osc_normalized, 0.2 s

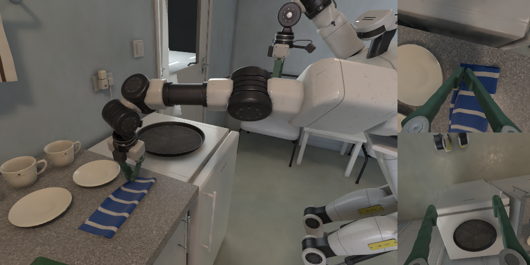R 429 57 1180, 0 0 -100, 0 100 0, 124. L 791 476 933, 16 -23 -96, -99 -8 -14, 1. Camera 352 959 1412, 35 -82 -45, -91 -41 4

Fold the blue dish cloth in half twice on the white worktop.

[0.000, 0.000, 0.000, 0.000, 0.000, 0.000, -1.00, 0.000, 0.004, 0.006, 0.000, 0.000, 0.000, 0.80]
